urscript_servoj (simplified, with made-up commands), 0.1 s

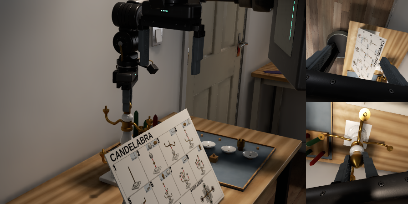R joints 91 19 -107 86 -73 2 162, 558 -167 1058, 0 0 -100, 8 100 0, 27. L joints 139 42 -121 126 -73 30 -130, 419 295 1308, 0 0 -100, 87 -50 0, 110. Torso joints 928. Camera 399 1167 1507, 5 -95 -31, -100 -7 3
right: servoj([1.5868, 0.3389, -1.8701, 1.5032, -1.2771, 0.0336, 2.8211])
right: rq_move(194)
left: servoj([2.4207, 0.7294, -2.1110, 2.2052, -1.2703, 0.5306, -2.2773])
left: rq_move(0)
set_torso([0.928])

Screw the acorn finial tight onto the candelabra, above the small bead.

right: servoj([1.5836, 0.3385, -1.8653, 1.4995, -1.2813, 0.0314, 2.8401])
right: rq_move(216)
left: servoj([2.4198, 0.7289, -2.1113, 2.2047, -1.2701, 0.5304, -2.2775])
